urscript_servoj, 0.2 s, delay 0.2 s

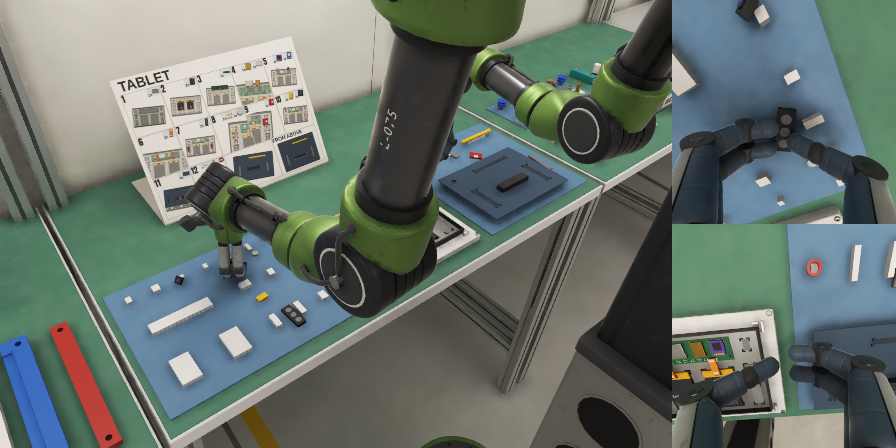R joints 13 4 88 39 -100 82, 482 -241 83, 0 0 -100, 0 -100 0, 8, tips 0 -13 129, 12 12 131, -12 12 131. L joints 5 1 78 31 -51 128, 516 215 5, 0 0 -100, 84 -55 0, 8, tips 0 12 129, 12 -14 131, -12 -14 131. Torso joints 814. Base. Camera -180 516 722, 61 -47 -64, -60 -80 2
servoj([0.2216, 0.0763, 1.5348, 0.6864, -1.7399, 1.4245]) # right
rq_move(238) # right
set_thumb([0.000, -0.013, 0.129]) # right
set_index([0.012, 0.012, 0.131]) # right
set_middle([-0.012, 0.012, 0.131]) # right
servoj([0.0912, 0.0250, 1.3637, 0.5488, -0.8843, 2.2270]) # left
rq_move(238) # left
set_thumb([0.000, 0.012, 0.129]) # left
set_index([0.012, -0.014, 0.131]) # left
set_middle([-0.012, -0.014, 0.131]) # left
set_torso([0.814])
set_base([0.000, 0.000, 0.0000])

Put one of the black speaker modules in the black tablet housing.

servoj([0.2313, 0.0822, 1.5327, 0.6862, -1.7488, 1.4192]) # right
rq_move(239) # right
set_index([0.012, 0.013, 0.131]) # right
servoj([0.0752, 0.0073, 1.4256, 0.5332, -0.9261, 2.2505]) # left
rq_move(255) # left
set_thumb([0.000, 0.010, 0.128]) # left
set_index([0.012, -0.010, 0.129]) # left
set_middle([-0.012, -0.010, 0.129]) # left
set_base([0.000, 0.000, -0.0002])
